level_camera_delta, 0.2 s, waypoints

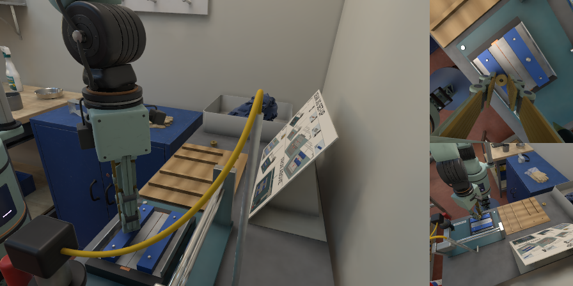R -157 365 393, 0 100 0, 49 0 -87, 27. Camera 439, 2 44 90, 100 -5 0

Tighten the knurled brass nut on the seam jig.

R500500500500510499519
